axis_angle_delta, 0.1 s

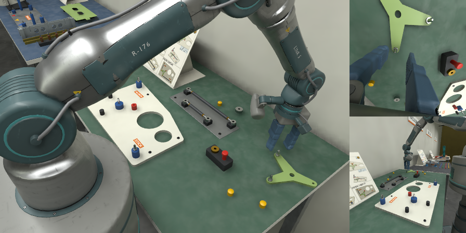R 627 -132 55, -11 7 -99, -84 52 13, 45. Base. Camera 2 -430 684, 47 61 -64, 79 -62 -1

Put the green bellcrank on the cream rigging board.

position: -0.1 -0.5 0.0; rotation: -0.12 0.21 0.97 0.2
base: 0.0 0.0 0.0
